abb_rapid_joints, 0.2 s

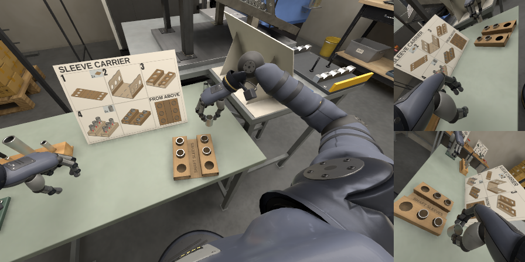R joints 30 63 -19 113 91 -78 -30, 459 -279 112, 1 0 -100, 45 89 0, 22, tips 16 29 124, 24 66 125, 7 67 125, -10 43 55, -22 42 51. L joints 77 72 -80 127 82 -54 6, 440 200 111, 0 0 -100, -64 77 0, 36, tips 15 -21 124, 24 -72 125, 6 -72 125, -10 -40 66, -21 -39 60. Torso joints 678. Base. Camera 118 -37 534, 56 -30 -77, -48 -88 0
T_ROB_R: MoveAbsJ [30.1,63.0,-19.4,113.4,91.3,-78.4,-30.1], vmax, fine, tool0;
T_ROB_R: g_MoveTo 22.3;
T_ROB_R: Set_thumb [16.3,29.1,124.1];
T_ROB_R: Set_index [23.6,65.9,124.9];
T_ROB_R: Set_middle [6.5,66.8,124.8];
T_ROB_R: Set_ring [-9.9,43.1,55.5];
T_ROB_R: Set_little [-21.7,41.6,50.8];
T_ROB_L: MoveAbsJ [76.7,71.8,-79.5,126.9,82.1,-53.7,5.9], vmax, fine, tool0;
T_ROB_L: g_MoveTo 36.2;
T_ROB_L: Set_thumb [15.0,-21.1,124.5];
T_ROB_L: Set_index [23.5,-72.3,125.1];
T_ROB_L: Set_middle [6.0,-72.2,125.4];
T_ROB_L: Set_ring [-9.8,-40.3,66.2];
T_ROB_L: Set_little [-21.0,-38.9,59.7];
Set_torso [678.1];
Set_base [0.0,0.0,0.0];

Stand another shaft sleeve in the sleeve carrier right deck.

T_ROB_R: MoveAbsJ [28.6,63.5,-19.0,117.0,95.5,-80.3,-35.1], vmax, fine, tool0;
T_ROB_R: g_MoveTo 7.2;
T_ROB_R: Set_thumb [18.1,44.6,119.8];
T_ROB_R: Set_index [22.7,57.8,122.5];
T_ROB_R: Set_middle [6.3,59.0,122.2];
T_ROB_R: Set_ring [-10.3,42.6,55.6];
T_ROB_R: Set_little [-21.3,41.5,50.8];
T_ROB_L: MoveAbsJ [76.7,71.8,-79.5,127.1,82.0,-53.8,6.0], vmax, fine, tool0;
T_ROB_L: Set_thumb [15.2,-20.9,123.9];
T_ROB_L: Set_index [23.5,-72.4,125.1];
T_ROB_L: Set_middle [5.9,-71.9,125.0];
T_ROB_L: Set_ring [-9.9,-40.2,66.4];
T_ROB_L: Set_little [-21.5,-38.8,59.3];
Set_base [0.2,0.0,0.0];
